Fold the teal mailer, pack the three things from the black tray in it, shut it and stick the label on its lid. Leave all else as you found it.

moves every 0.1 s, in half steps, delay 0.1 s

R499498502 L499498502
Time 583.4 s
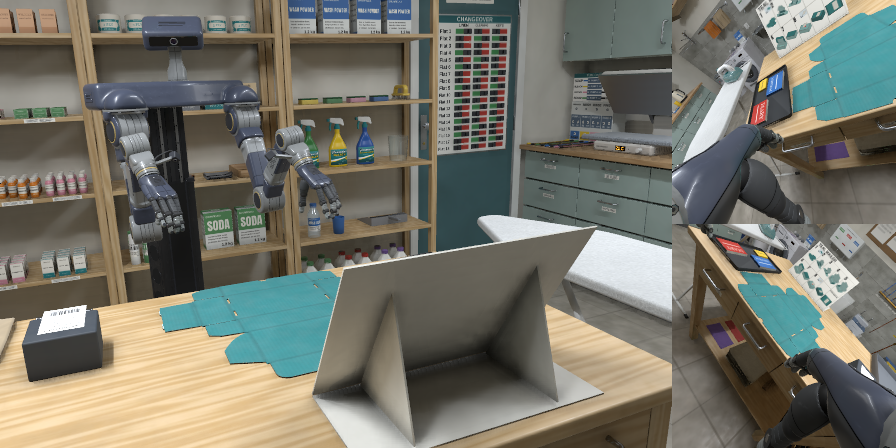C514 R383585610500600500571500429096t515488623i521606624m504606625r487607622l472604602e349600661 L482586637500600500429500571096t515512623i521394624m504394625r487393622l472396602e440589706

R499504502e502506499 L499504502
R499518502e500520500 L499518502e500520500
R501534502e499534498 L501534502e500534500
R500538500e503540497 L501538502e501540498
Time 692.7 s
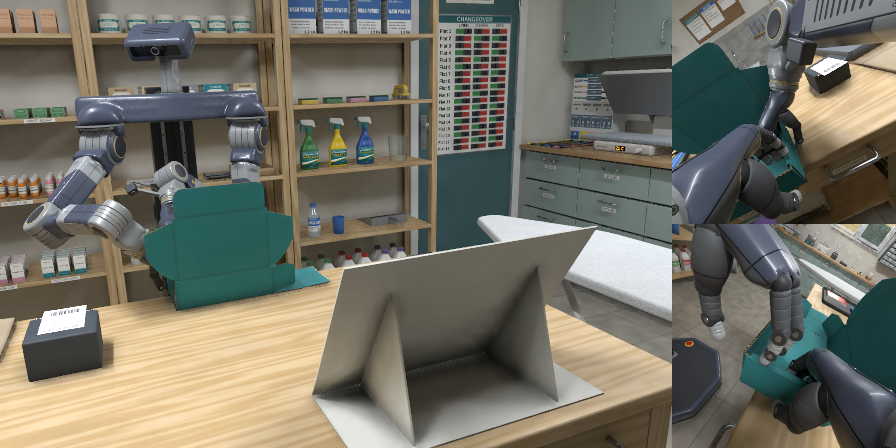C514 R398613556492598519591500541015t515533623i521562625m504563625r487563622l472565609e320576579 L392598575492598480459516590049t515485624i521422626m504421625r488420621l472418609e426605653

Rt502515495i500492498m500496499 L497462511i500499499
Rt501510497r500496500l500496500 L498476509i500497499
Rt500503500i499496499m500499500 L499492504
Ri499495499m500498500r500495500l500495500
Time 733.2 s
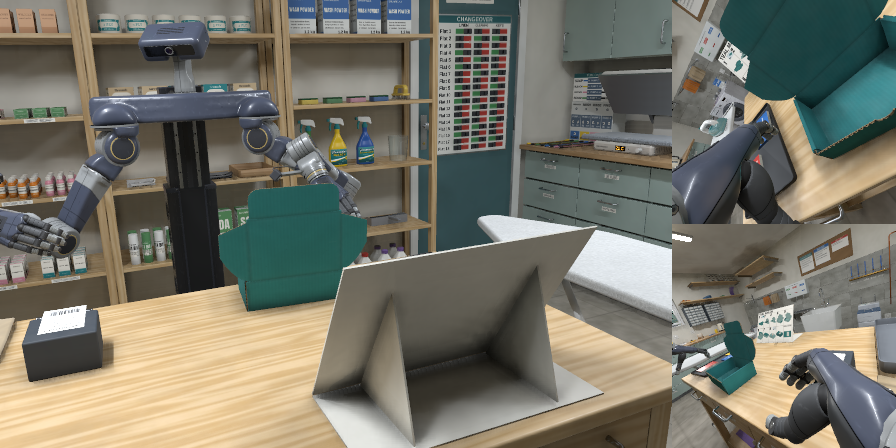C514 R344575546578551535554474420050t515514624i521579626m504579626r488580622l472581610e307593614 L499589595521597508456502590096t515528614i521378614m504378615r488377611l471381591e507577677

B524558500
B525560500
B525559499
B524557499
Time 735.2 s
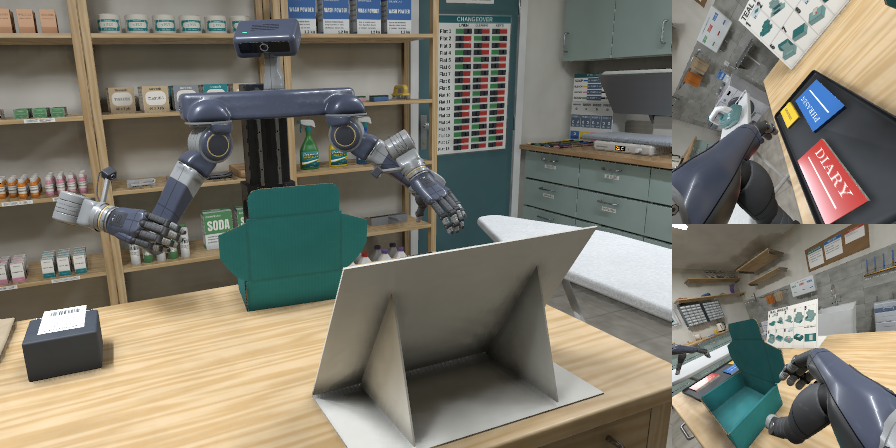C514 R406575545578552535553474419050t515514624i521579626m504579626r488580622l472581610e370593613 L561589593521597508457502590096t515528614i521378614m504378615r488377611l471381591e569577675

L498578499500496500500m500499500
L498576501e473532528
L501570502e476526527
L501560502498498501500e477522523
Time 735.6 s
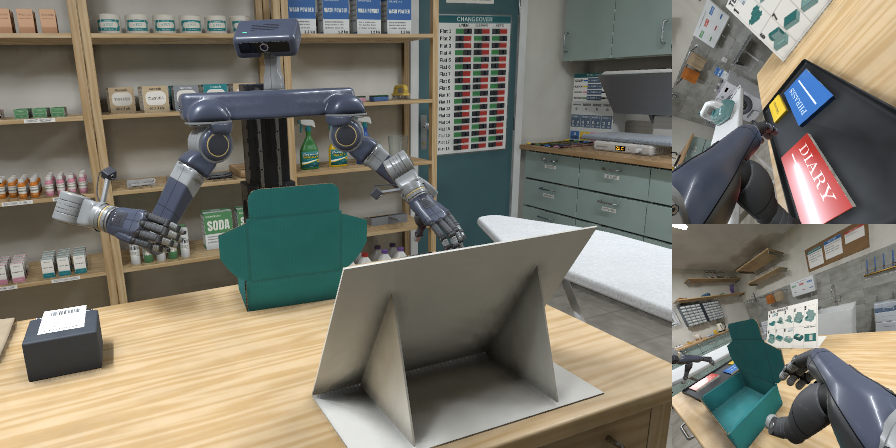C514 R407575545578552535553474419050t515514624i521579626m504579626r488580622l472581610e370593613 L561605592521597509455501589096t516529613i521378614m504377615r488377611l471381591e563585680

L501546502
L501530504
L501514504
hold
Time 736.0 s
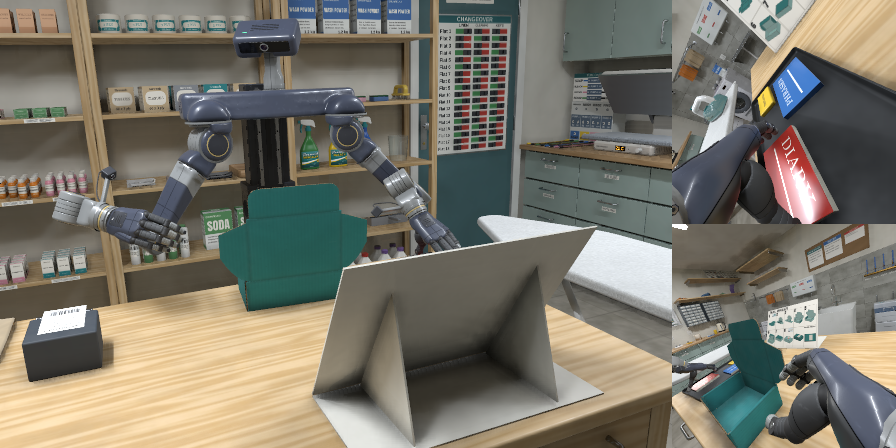C514 R406575545578552535553474419050t515514624i521579626m504579626r488580622l472581610e370593613 L561615592521597508455502589096t516529613i521378614m504377615r488377611l471381591e559589684

L499500502
Lt500498501i500505503m500505503r500504503l500503503
Lt500497502i500505504m500505504r500505504
L500500500i500505504m500505504r500505504l500503503
Li500504503m500505503r500505504l500504504
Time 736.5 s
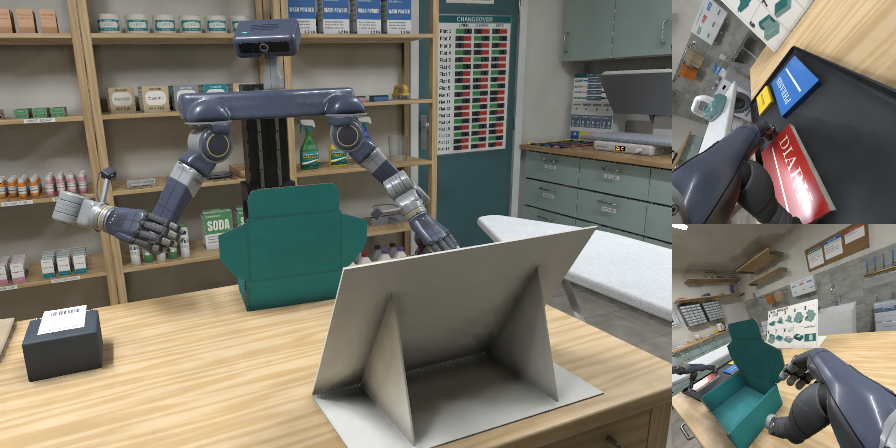C514 R406575545578551535553474419050t515514624i521579626m504579626r488580622l472581610e370593613 L561616592521597508455502589096t516528614i521381616m504380617r488380614l471383593e559589684

Lt499498501i500506503m500506503r500506504l500504504
Lt500497502m500505503r500506504l500505504
Lt500496502i500501500m500505503r500507503l500505504
Lt500498501i500502501m499500500r500504502l500505503
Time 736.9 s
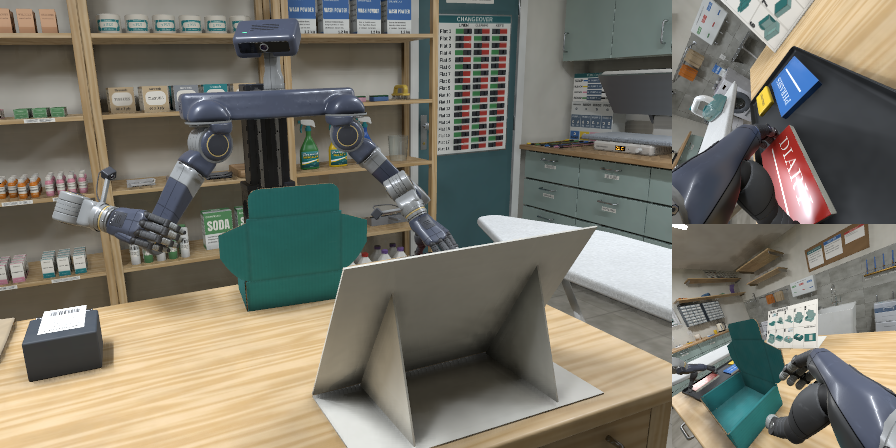C514 R406575545578551535553474419050t515514624i521579626m504579626r488580622l472581610e370593613 L561616592521597508455502589096t515525615i521386619m504386621r488387619l472389597e559589684

Lt500492503i500506502m500502499
Lt499485505i500511504m500505500r500504501
Lt499482506i500512504m500507501r500505502
Lr500506502
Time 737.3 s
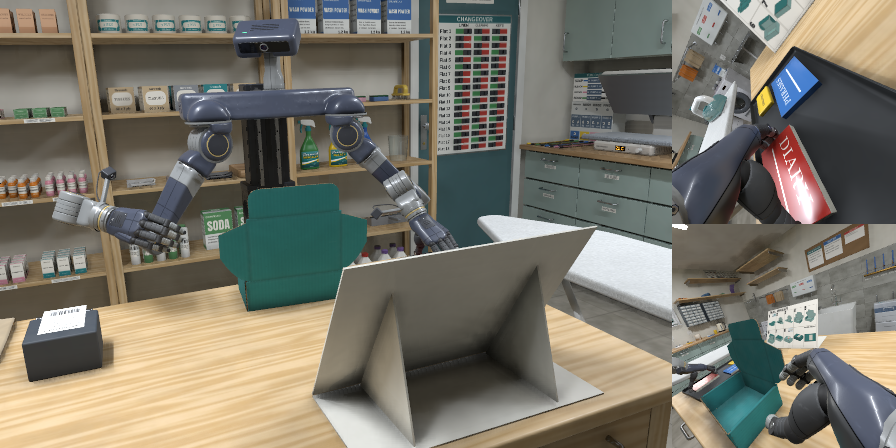C514 R406575545578551535553474419050t515514624i521579626m504579626r488580622l472581610e370593613 L561616592521597508455502589096t516522617i521386619m504386620r487387619l472394600e559589684

Lt499485505
Li500512505
hold
L501498502
L503482503
L505464503
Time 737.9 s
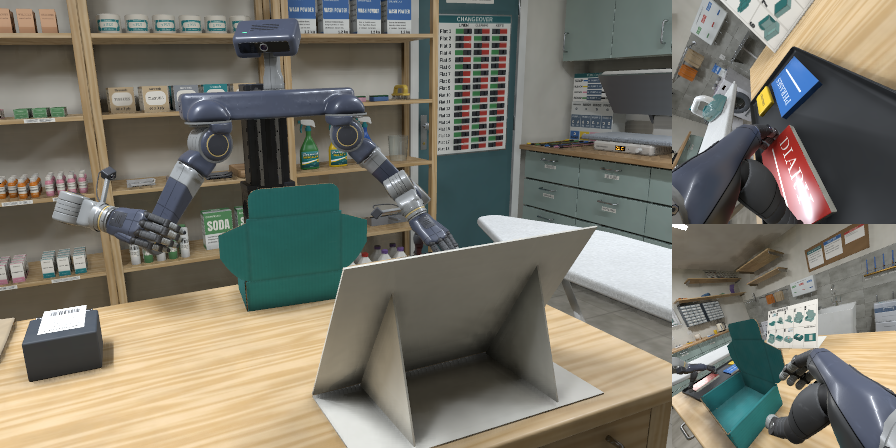C514 R406575545578551535553474419050t515514624i521579626m504579626r488580622l472581610e370593613 L561616592521598508455502589096t515522618i521386620m504386621r487388619l472394600e559589684

L502446501
L498438501t497486504i500513504
L497434503499508498500
L495434504499516498500e529466486
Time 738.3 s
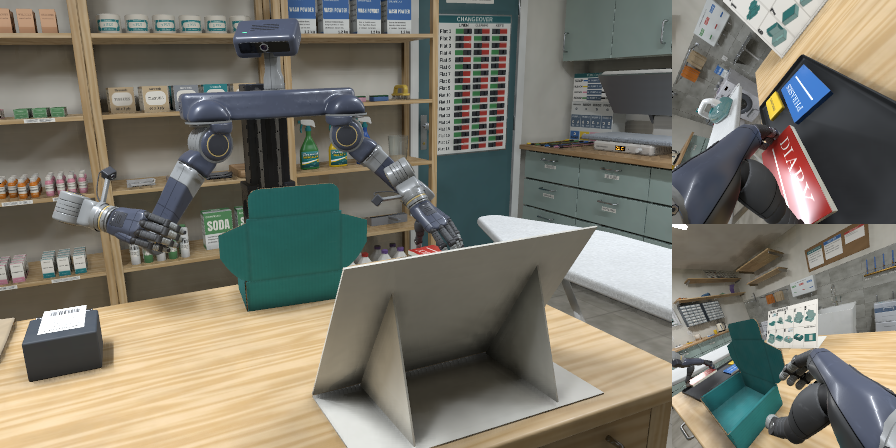C514 R407575545578552535553474419050t515514624i521579626m504579626r488580622l472581610e370593613 L561605592521598508455502589096t516522618i521386620m504386621r487388619l472394600e562586680

L484438500500526500500e530462488
L472444495500532500500
L457456493500536500500
L443472491500536500500
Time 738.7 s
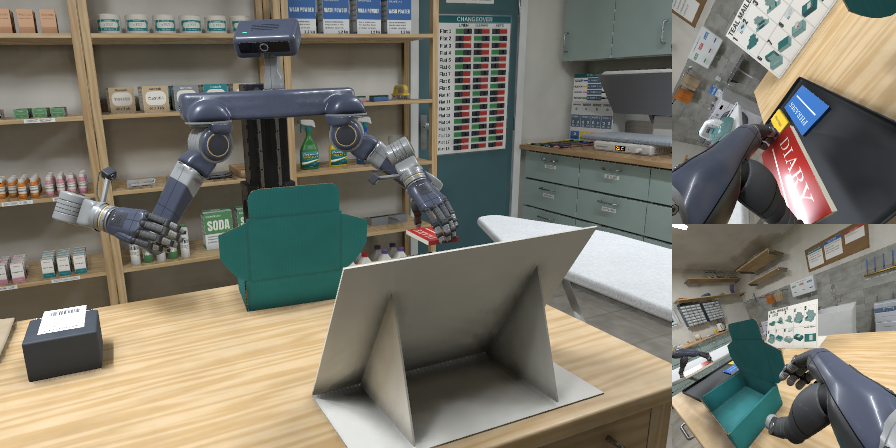C514 R407575546578552535553474419050t515514624i521579626m504579626r488580622l472581610e370593613 L558592592523597504471503596096t516522618i521386619m504386621r487388619l472394600e568579678

L439486490500536500500t496487504m501507502r501506502
L439494490500536500500
L439496490501536502500
L437498488501536502500e504490478
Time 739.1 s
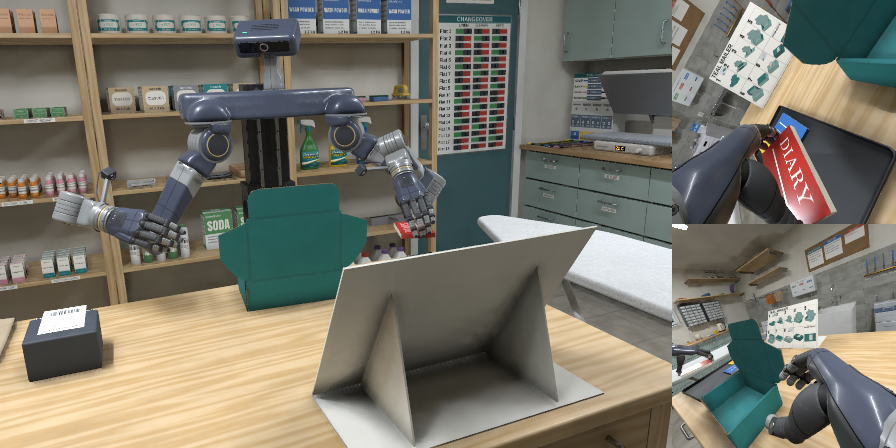C514 R406575545578551535553474419050t515514624i521579626m504579626r488580622l472581610e370593613 L545588589523597498499502600096t514522618i521386620m505386621r488389620l472394600e569577673

L439496488500536500500
L437496488500538500500t499487504i499513504m499507501r501503501
L436498485500536500500
L437500482500536500500
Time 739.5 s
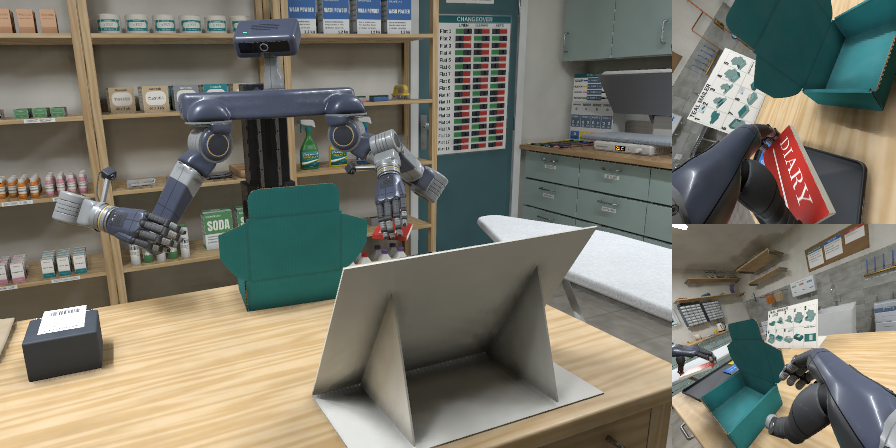C514 R406575545578552535553474419050t515514624i521579626m504579626r488580622l472581610e370593613 L531588585522597492527502596096t514522618i522386620m505386621r488390620l472394600e570575668

L437500484501536502500
L437500484499536502500t500488503r500503501
L439500482498536501500e496488462
L441498481498536501500
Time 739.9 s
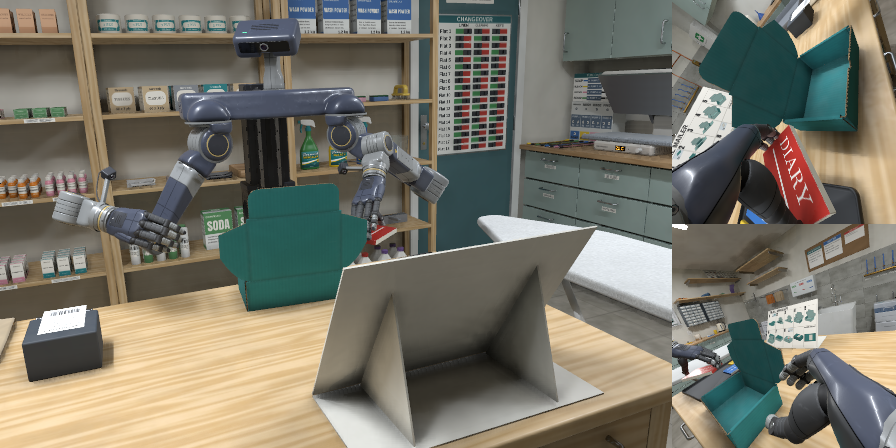C514 R406575545578551535553474419050t515514624i521579626m504579626r488580622l472581610e370593613 L517588581519597487552501585096t514522618i521386619m505386621r488390620l472394600e569574659

L443496481500536500500
L443496482501536502500t497489503i499515505m500509502
L441500481501536502500
L441502481498536501500
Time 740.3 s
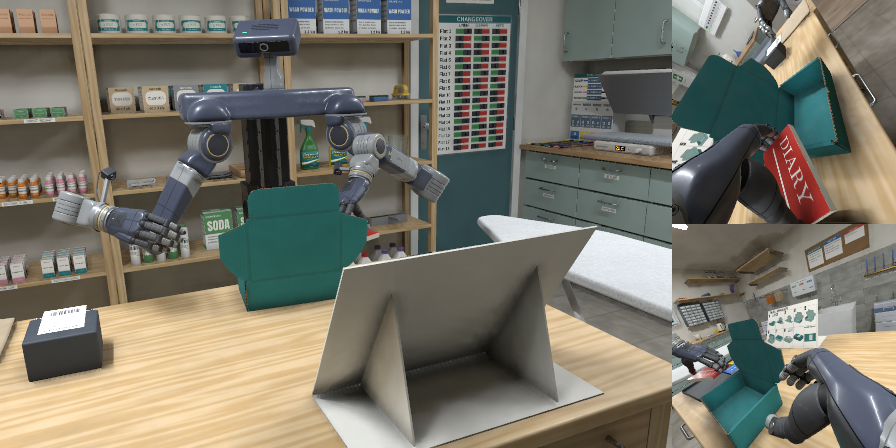C514 R406575545578551535553474419050t515514624i521579626m504579626r488580622l472581610e370593613 L504588576514597483574501567096t516521618i521386619m504386621r488390620l472394600e567571649

L440500479498536501500
L440500479500536500500
L440500477500536500500e473482447
L440498477498534501500e470484450
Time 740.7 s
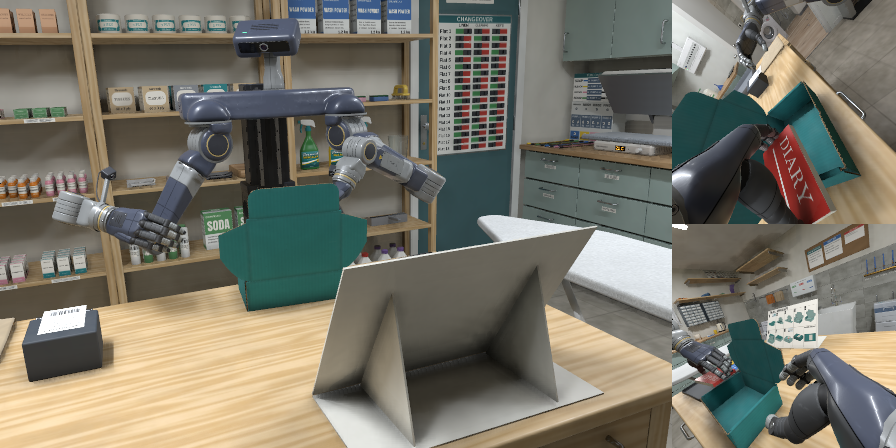C514 R406575545578551535553474419050t515514624i521579626m504579626r488580622l472581610e370593613 L490588570509597479590501544096t516521618i521386619m504386621r488390620l472394600e562568638

L440498479499522502500e466486453
L441500481501510502500
L444514484
L451524489498500501500t496490503i500516505
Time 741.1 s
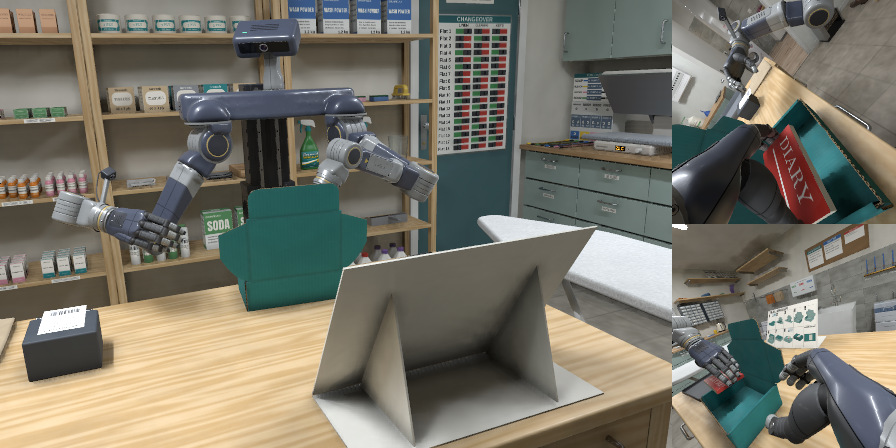C514 R406575545578551535553474419050t515514624i521579626m504579626r488580622l472581610e370593613 L476589565505598478596501528096t516521618i521386619m504386621r488390620l472394600e554565628

L472518495
hold
hold
hold
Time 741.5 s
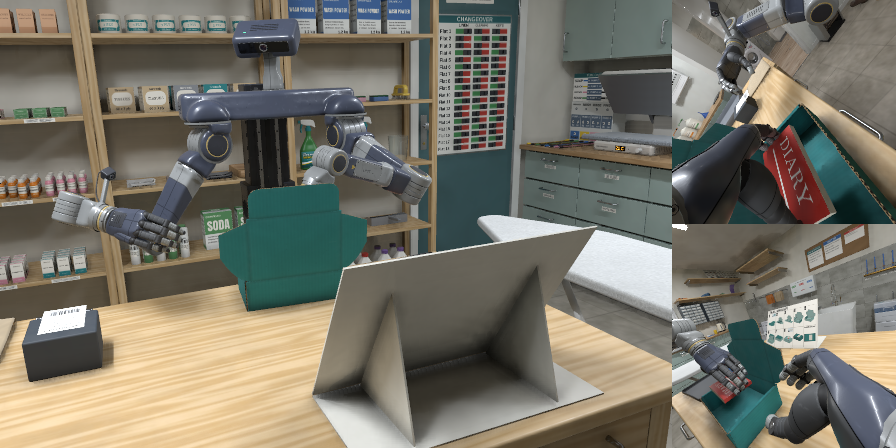C514 R406575545578551535553474419050t515514624i521579626m504579626r488580622l472581610e370593613 L469592563505597478596502528096t514522618i521387620m505387622r488390620l472394600e550566624

hold
hold
L496524499t499489503r501502500
L491550496
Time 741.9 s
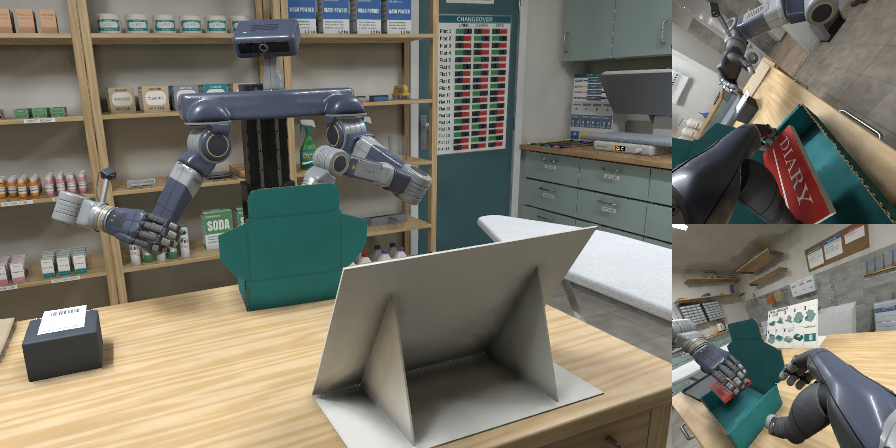C514 R406575545578551535553474419050t515514624i521579626m504579626r488580622l472581610e370593613 L469593563505597478596502528096t514522618i521387620m505387622r488390620l472394600e550566625

L496562499
L502564499e496526516
L504564499e496524516
L504562499e494526514
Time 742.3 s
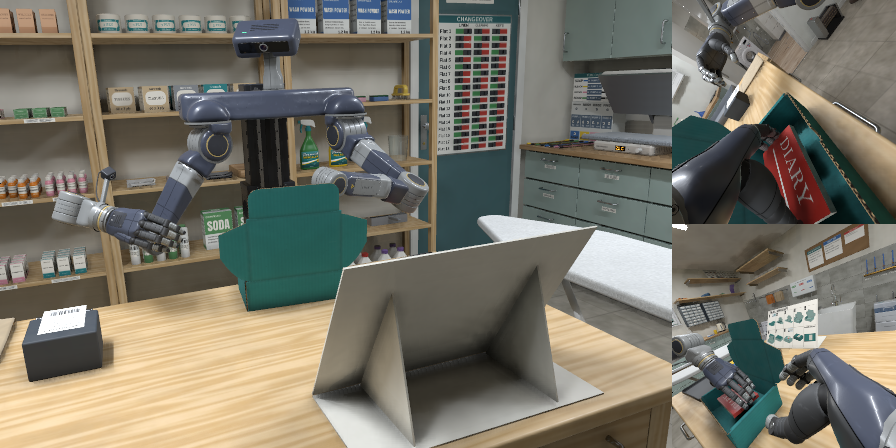C514 R406575545578551535553474419050t515514624i521579626m504579626r488580622l472581610e370593613 L468607561505597478596502528096t515522618i521387620m505387622r488390620l472394600e548572627

L502548499
L502530499
L501512502
hold
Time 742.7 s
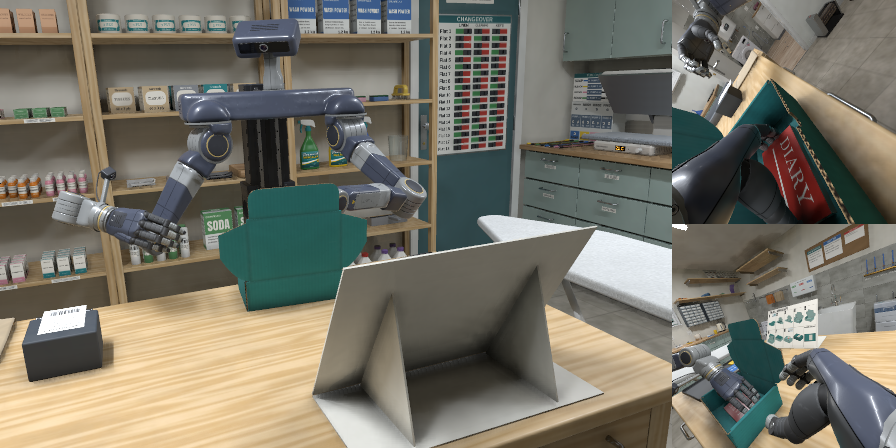C514 R406575545578551535553474419050t515514624i521579626m504579626r488580622l472581610e370593613 L469616561504597477596502528096t515522618i521387620m505387621r488390619l472394600e547577630

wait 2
Lt501494502i500508503m500504501r500501500
L501502502t499500500i500500501m500500501r500500501
L501496502t500502499i500498499m500499499r500498499l500498499
L501488502t500503498i500498498m500498498r500497498l500497498
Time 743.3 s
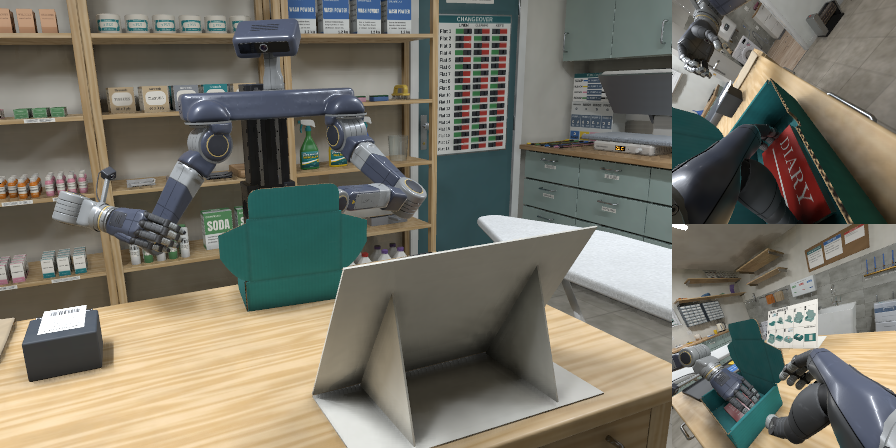C514 R406575545578551535553474419050t515514624i521579626m504579626r488580622l472581610e370593613 L469616561504597477596502528096t515523618i521385619m505385622r488389620l472394600e547577630

L499468504t500503498i500496497m500496497l500496497
L499444504t499506496i500494495m500492494r500493495l500490492
L500420506t497504497r500492495l500490492
L505406509t500502498r500492495e512452476
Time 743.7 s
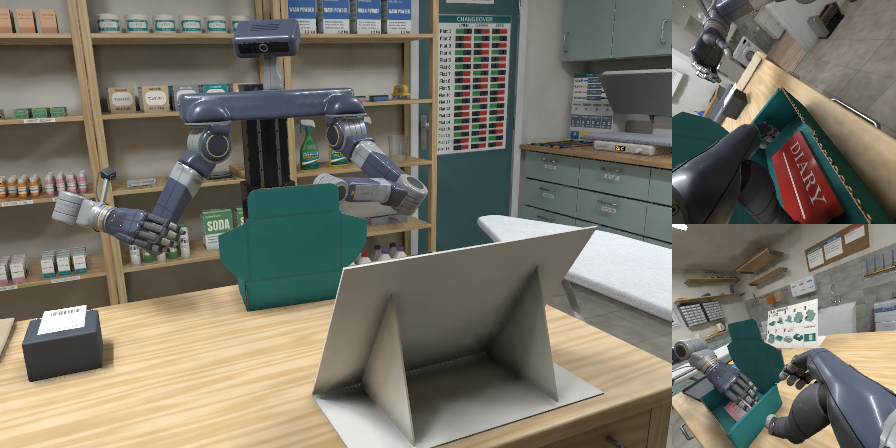C514 R406575545578551535553474419050t515514624i521579626m504579626r488580622l472581610e370593613 L468607561505597478596502528096t515528614i521380615m505380617r488384616l472385595e548574628

L523408514m499499499r500495497e523452487
L547420518t502496502i500503502m499505503r500504503l500505504
L571448524t501489507i500511508m499512509r500512508l500511509
L590474527500498500500t500488507m500512508r500512508l500511509
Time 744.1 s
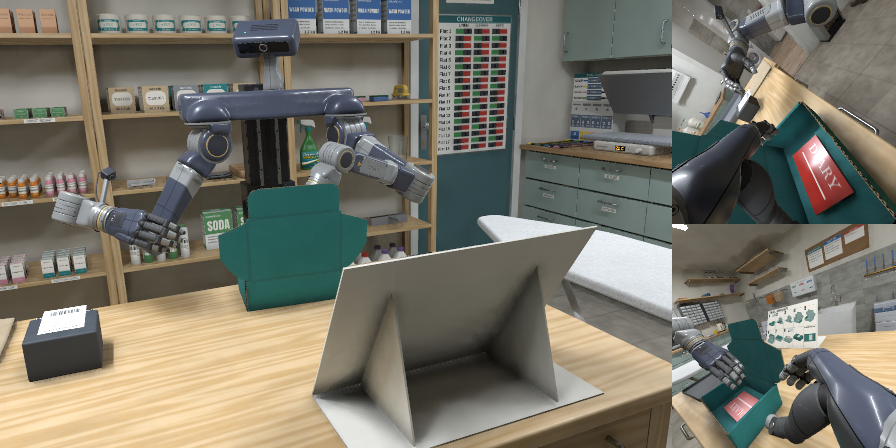C514 R406575545578551535553474419050t515514624i521579626m504579626r488580622l472581610e370593613 L475589564505597477596502528096t515527614i521380615m504380616r488381614l472384593e553565626

L600490531498496501500i500511507m500511506r500505503e551510563
L598498533m500506503r500504502l500504503e548510568
L596500532499498498500t500496502i500504502
L598500531499496498500t500500501
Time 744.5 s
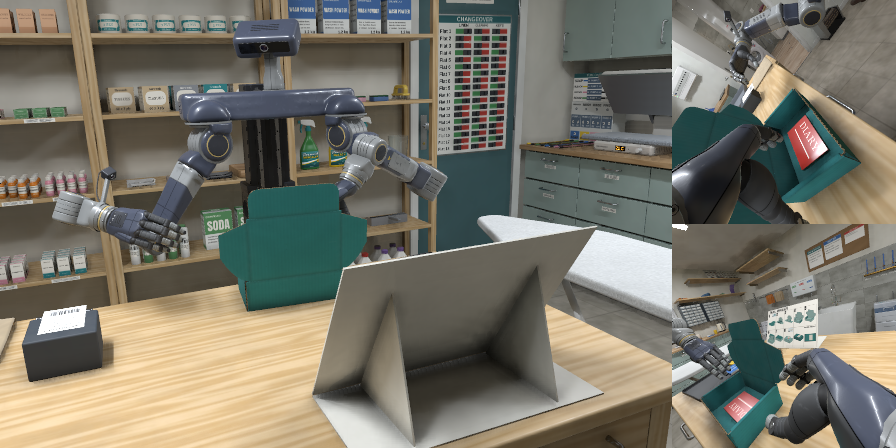C514 R406575545578551535553474419050t515514624i521579626m504579626r488580622l472581610e370593613 L496587570505597476595503530096t515516621i521392623m504392624r488390620l472394601e563567640

L598500531t500497500i500505502m500503501
L597498527500496500500t500498501i500501500m500501500
L595498515e518502551
L595500499499496498500i500498499m500499499e515492533
